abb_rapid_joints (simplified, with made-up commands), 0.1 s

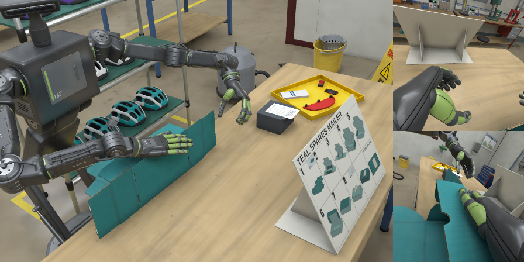R joints 62 32 -69 93 88 -43 -6, 498 26 957, -8 40 -91, 53 79 30, 29, tips 53 104 74, 27 143 97, 4 153 102, -18 147 95, -40 123 85. L joints 55 52 -42 74 99 -55 19, 611 272 1017, -1 -73 -68, -100 0 1, 60, tips 15 -9 124, 21 -84 125, 4 -85 125, -13 -85 121, -27 -87 109. Torso joints 443. Base. Camera 1268 -747 1768, -52 65 -55, 81 59 -7
T_ROB_R: MoveAbsJ [61.9,32.1,-68.7,93.3,87.7,-42.7,-5.9], v10, fine, tool0;
T_ROB_R: g_MoveTo 28.6;
T_ROB_R: Set_thumb [53.4,104.4,74.3];
T_ROB_R: Set_index [27.0,142.8,97.3];
T_ROB_R: Set_middle [3.9,153.1,101.8];
T_ROB_R: Set_ring [-17.7,147.5,94.7];
T_ROB_R: Set_little [-40.0,123.1,85.0];
T_ROB_L: MoveAbsJ [55.0,51.7,-42.4,73.7,98.6,-54.8,19.4], v10, fine, tool0;
T_ROB_L: g_MoveTo 60.3;
T_ROB_L: Set_thumb [15.2,-9.0,124.4];
T_ROB_L: Set_index [21.2,-84.0,125.3];
T_ROB_L: Set_middle [3.6,-84.6,125.1];
T_ROB_L: Set_ring [-13.1,-84.7,121.3];
T_ROB_L: Set_little [-27.2,-87.2,109.2];
Set_torso [442.8];
Set_base [0.0,0.0,0.0];

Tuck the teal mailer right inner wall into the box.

T_ROB_R: MoveAbsJ [62.2,31.6,-69.5,92.7,87.0,-43.6,-5.3], v50, fine, tool0;
T_ROB_R: g_MoveTo 28.7;
T_ROB_R: Set_thumb [48.6,104.2,77.1];
T_ROB_R: Set_index [27.6,142.0,98.3];
T_ROB_R: Set_middle [3.8,153.7,101.4];
T_ROB_R: Set_ring [-17.8,147.6,94.7];
T_ROB_R: Set_little [-40.1,122.2,85.0];
T_ROB_L: MoveAbsJ [50.2,49.9,-40.9,70.7,100.5,-51.6,13.4], v300, fine, tool0;
T_ROB_L: g_MoveTo 59.9;
T_ROB_L: Set_thumb [15.2,-8.4,124.2];
T_ROB_L: Set_index [21.2,-83.2,125.6];
T_ROB_L: Set_middle [3.7,-83.9,125.0];
T_ROB_L: Set_ring [-13.1,-84.8,121.3];
T_ROB_L: Set_little [-27.2,-87.1,109.2];
Set_base [-0.1,0.1,0.0];
